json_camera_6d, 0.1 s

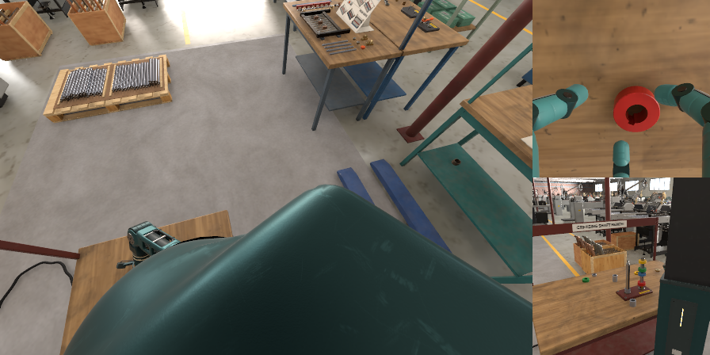R -432 355 807, -1 48 88, 29 -84 46, 74, tips 0 -46 153, 39 23 152, -39 23 153. Base. Camera 919, 0 -49 -87
{"arm": {"position": [-0.432, 0.355, 0.807], "rotation": [-0.955, -0.261, 0.137, 0.295, -0.838, 0.459], "gripper": 0.074, "thumb": [0.000, -0.046, 0.153], "index": [0.039, 0.023, 0.152], "middle": [-0.039, 0.023, 0.153]}, "base": [0.000, 0.000, 0.000]}

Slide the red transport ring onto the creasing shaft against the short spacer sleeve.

{"arm": {"position": [-0.432, 0.358, 0.813], "rotation": [-0.955, -0.263, 0.135, 0.295, -0.837, 0.461], "gripper": 0.075, "thumb": [0.000, -0.046, 0.153], "index": [0.040, 0.023, 0.152], "middle": [-0.040, 0.023, 0.153]}, "base": [0.000, 0.000, 0.001]}
